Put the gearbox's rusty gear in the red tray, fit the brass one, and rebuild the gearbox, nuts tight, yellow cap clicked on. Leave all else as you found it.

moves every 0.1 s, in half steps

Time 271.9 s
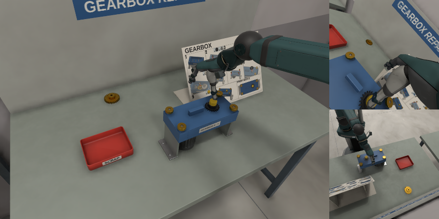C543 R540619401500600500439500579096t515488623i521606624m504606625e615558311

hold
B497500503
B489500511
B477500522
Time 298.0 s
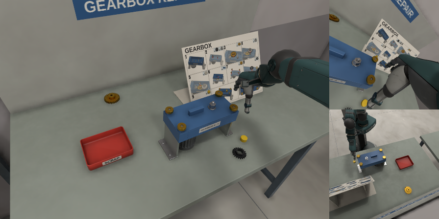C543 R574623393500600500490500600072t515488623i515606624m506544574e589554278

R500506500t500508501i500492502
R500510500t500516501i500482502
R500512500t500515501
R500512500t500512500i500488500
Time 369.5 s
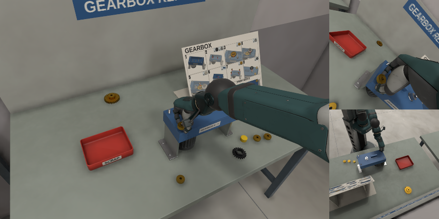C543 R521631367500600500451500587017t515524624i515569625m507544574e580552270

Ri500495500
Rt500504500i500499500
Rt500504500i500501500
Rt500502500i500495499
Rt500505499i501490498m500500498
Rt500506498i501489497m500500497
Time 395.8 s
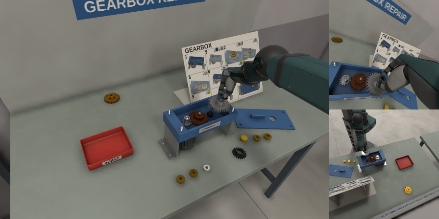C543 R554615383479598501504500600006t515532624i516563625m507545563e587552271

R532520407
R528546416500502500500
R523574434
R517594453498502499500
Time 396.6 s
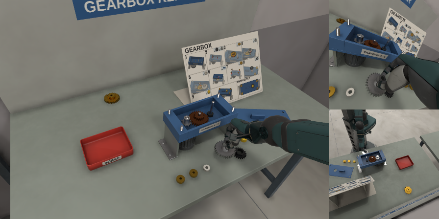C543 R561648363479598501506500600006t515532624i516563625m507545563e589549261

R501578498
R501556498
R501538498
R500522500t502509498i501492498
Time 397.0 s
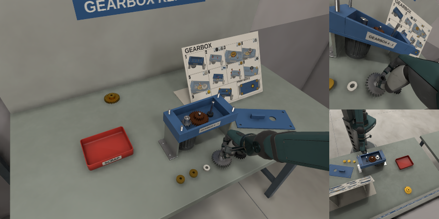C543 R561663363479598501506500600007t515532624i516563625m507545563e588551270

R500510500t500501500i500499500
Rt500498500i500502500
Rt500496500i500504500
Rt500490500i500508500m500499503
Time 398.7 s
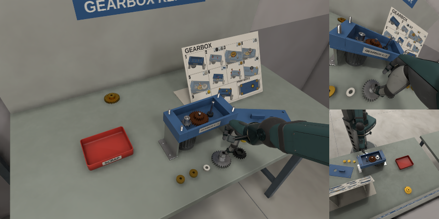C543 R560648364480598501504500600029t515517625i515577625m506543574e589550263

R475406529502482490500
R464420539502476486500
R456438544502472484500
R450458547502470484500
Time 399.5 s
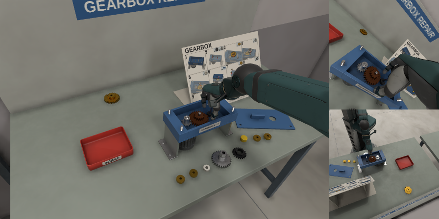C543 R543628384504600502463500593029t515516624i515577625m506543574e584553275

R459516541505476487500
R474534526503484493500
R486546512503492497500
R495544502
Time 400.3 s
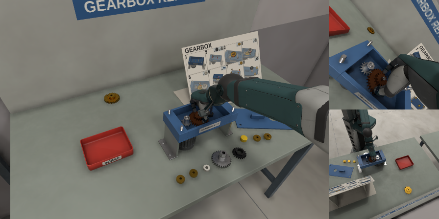C543 R538640389509600505454500589029t515516624i515577625m506543574e579557284

hold
Rt500507500i500495500
R500500500
Rt500506500i500495500
Rt500505500i500495500
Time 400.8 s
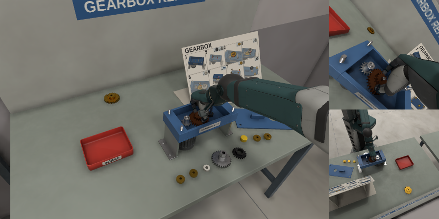C543 R538640389509600505454500589021t515522625i515573625m506543574e579557284

Rt501500500i500495500
Rt501504499
Rt501514497i502487497m500500497
Rt502524493i503479493
Rt502527492i503476492m500500497
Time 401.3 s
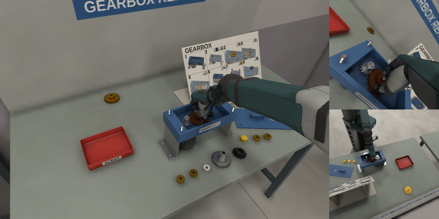C543 R538640389509600505454500589017t515524624i515569625m506543572e579557284

Rt502527492i503476492m500500497
Rt502526492m500500497
Rm500500497
R500500500m500500497
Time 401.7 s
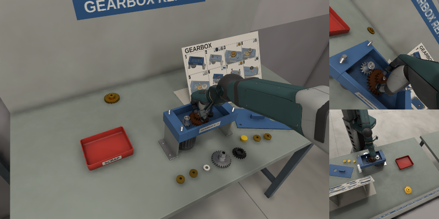C543 R538640389509600505454500589017t515525624i515569625m506543568e579557285

hold
Rm500500497
R500498500
R500494500
R500490500m500501498
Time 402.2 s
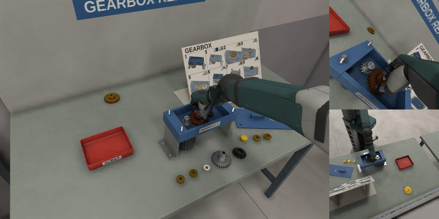C543 R538640389509600504454500589017t515525624i515569625m506543565e579557284

R500480500
R501472498
R501460498
R500450500
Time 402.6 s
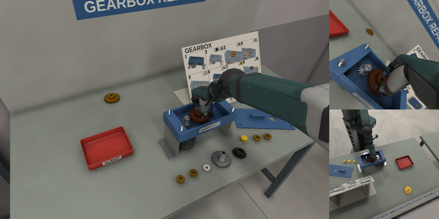C543 R538635388509600505454500589017t515525624i515569625m506544563e580556283

R496444500
R486444496500498500500
R456448491500492500500
R426458485502486501500
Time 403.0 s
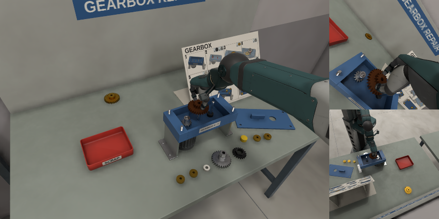C543 R534624388508600505451500587017t515525624i515569625m506544563e579556281

R404474480502482501500
R393488477504480502500
R388498478504480502500
R386504477503480503500
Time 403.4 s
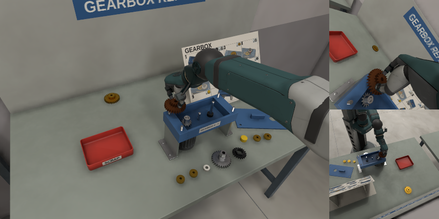C543 R512621384507599508439498579017t515525624i515569625m506544563e573558283

R384508476503482503500
R387512475503482503500
R387518475501482503500
R387522475501482503500
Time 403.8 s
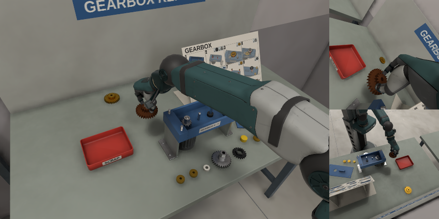C543 R488623379504599510429496570017t515525624i515569625m506544563e563563287

R389530476503484503500
R395538476503486503500
R403550479503486503500
R412564483503488503500
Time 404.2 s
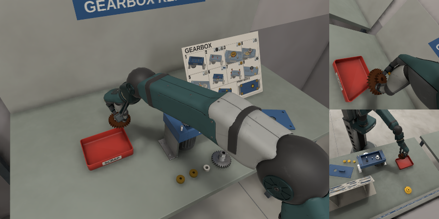C543 R466632375502599512421494562017t515525624i515569625m506544563e551571291

R428580485503490503500
R447590487501494503500
R471578492
R491558496
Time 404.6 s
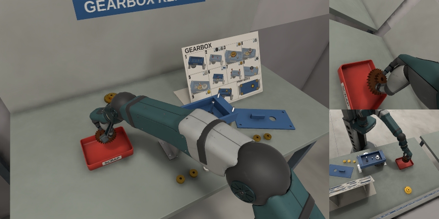C543 R454648373500599513419493558017t515525624i515569625m506544563e543580294

R501528498502500501500
hold
hold
hold
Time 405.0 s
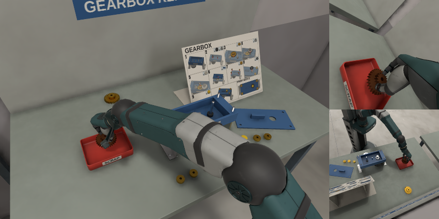C543 R454654372500599513418492557017t515525624i515569625m506544563e543581294

R497516497500500500500t501526492i504476492
R493534495500498500500
R495544496
R499544497
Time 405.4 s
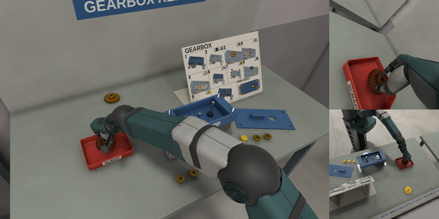C543 R453659372500599513418492557017t514525624i515569625m506544563e541583295

R501534498
R501524498t501520495i503482495
Rt500507499i501494499
Rt500499500i500501500
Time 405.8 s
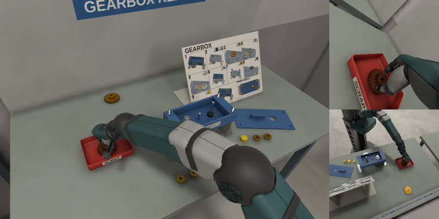C543 R453666372500599513418492557018t513524624i515570625m506544563e540585296

R500498500t501497500i500503500
Rt501495500i500504500
Rt501489500i500511500m500499505
Ri500508500m500500506
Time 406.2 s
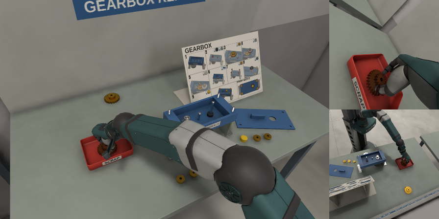C543 R453666372500599513418492557027t514518625i515576625m506544564e540585296

Rt501495500m500500506
Rm500500506
hold
Rm500500503
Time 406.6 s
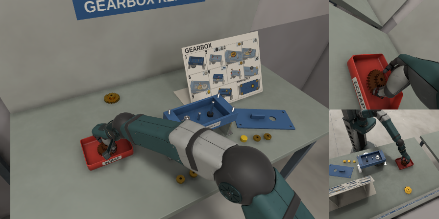C543 R453666372500599513418492557034t515513625i515581625m506544572e540585296

Rm500500502
hold
hold
R500482500
R500464500
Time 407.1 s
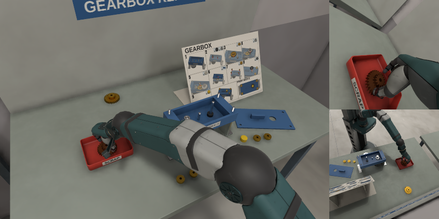C543 R453664372500599513418492557034t515513625i515581625m506544574e540584296

R498452495
R490448487498498499500
R474448470500494500500
R462454452500490500500
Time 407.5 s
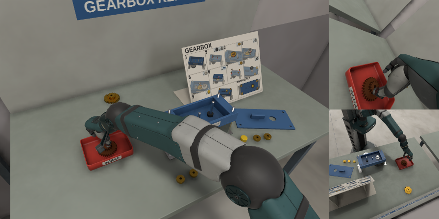C543 R449653367499599513416492554034t515513625i515581625m506544574e541581293

R462466452500490500500
R469478465500492500500
R482490480
hold
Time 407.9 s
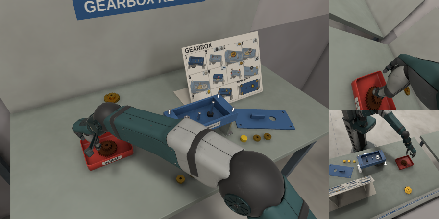C543 R444649361499599513414493550034t515513625i515581625m506544574e540580290

hold
hold
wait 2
R500498500
R500488500e499490502
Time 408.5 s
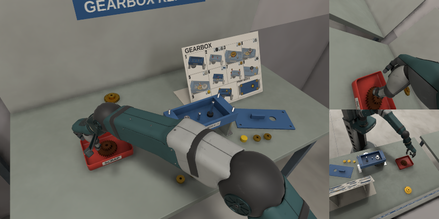C543 R444648360499599513414493550034t515513625i515581625m506544574e540580290

R500474500e499476502
R500462500e500464500
R500454500e500460500
R500452500e500458500
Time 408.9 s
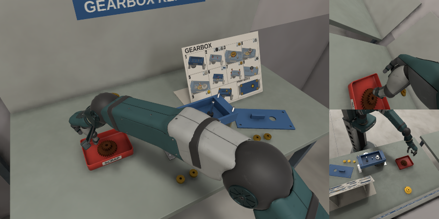C543 R444641361499599513414492550034t515513625i515581625m506544574e540573290

R502456501e500458500
R500460500e500460500
R500462500e500462500
R500462500e500462500
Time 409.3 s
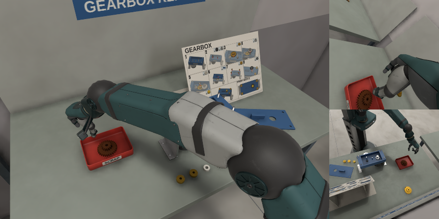C543 R444630361499599513414492550034t515513625i515581625m506544574e540564289

R500460500e500462500
R500462500e500462500
R500462500e500462500
R500462500e500462500
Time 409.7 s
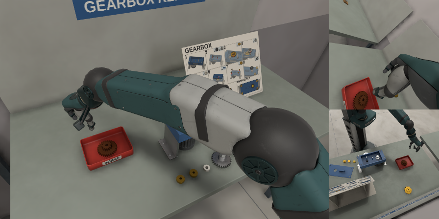C543 R444622361499599513414492550034t515513625i515581625m506544574e540556289

R500462500e500462500
R500464500e499462502
R500464500e500460500
R500460500e500460500
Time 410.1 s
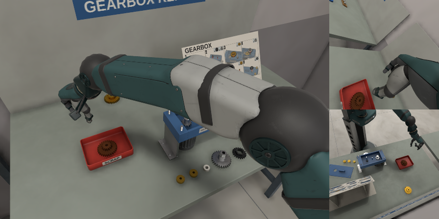C543 R444614361499599513414492550034t515513625i515581625m506544574e540547290

R500462500e500460500
R500474500e497464501
R500488500e497478501
hold
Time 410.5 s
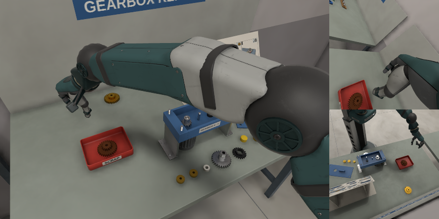C543 R444609361499599513414493550034t515513625i515581625m506544574e539540290

hold
hold
hold
hold
B504500495
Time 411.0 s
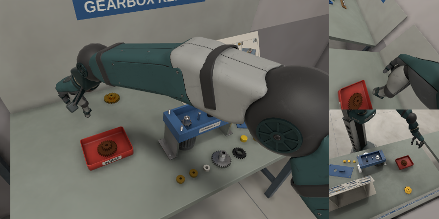C543 R444609361499599513414492550034t515513625i515581625m506544574e540540290

B512500484
B521499467
R500504506 B531498449
B539497435
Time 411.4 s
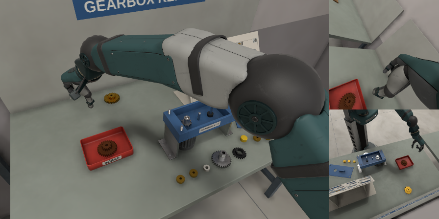C543 R445609375500599513417492556034t515513625i515581625m506544574e536540298

B546496426
R499500502 B550495419
R501500503 B552495418
B553494419
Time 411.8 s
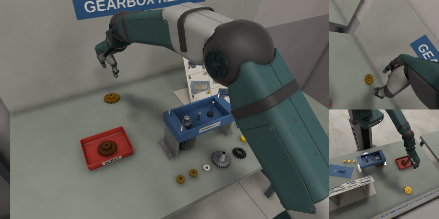C543 R459609418503599513431493572034t515513625i515581625m506544574e532540323

B551494423
B547495431
B541496443
R501498498500500500500 B533496455
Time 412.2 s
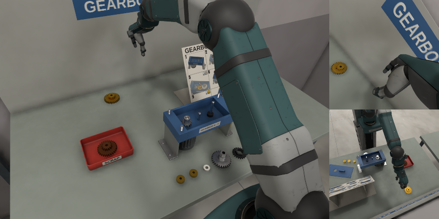C543 R481609455505599512447493585034t515513625i515581625m506544574e533540347

R499498497 B523497468
B513497485
R498496495
hold
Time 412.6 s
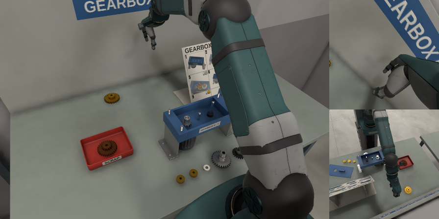C543 R489609466506599511453493588034t515513625i515581625m506544574e534540355

hold
R502500501
hold
hold
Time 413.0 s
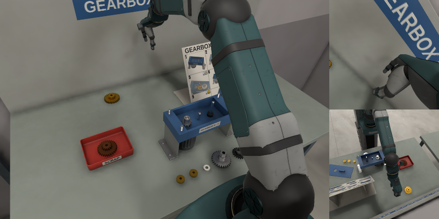C543 R489609465506599511453493588034t515513625i515581625m506544574e534540355

R485514494499500502500t500503500i501497500 B500500500
R466532488496502505500t501511499i502489499m500500498
R444550479494502508500t500505500i500495500m500500499
R429564473492502510500t501514498i501487498m500500498
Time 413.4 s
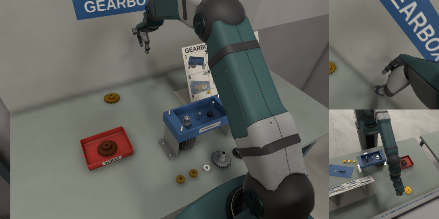C543 R482615463503600509454493588024t516520624i516573625m506544573e531542355

R422572470492502510500t499496500i499504500m500500501
R422574470492504510500i499506501
R422576470492504510500i499508501
R423576471492504510500
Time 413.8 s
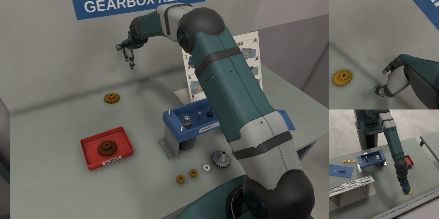C543 R465631456496600502456496590028t515517624i515577625m506544574e523550358

R425580471492504510500
R429582473492504508500
R435586475492502508500
R444588479495502507500
